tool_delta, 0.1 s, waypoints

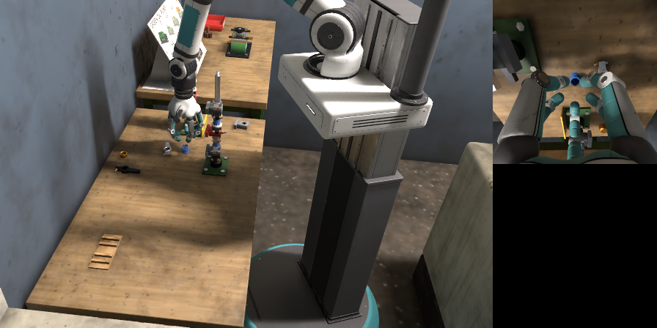R -161 861 1313, 0 100 0, -48 0 88, 39, tips 0 -28 146, 26 -9 147, 16 23 147, -16 22 146, -26 -9 147. Base. Camera 937, 3 60 80, 100 -6 0

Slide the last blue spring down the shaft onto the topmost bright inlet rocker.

R500500544500500500501t500501500i500500500m500501499r500500500l500500500 B500500500
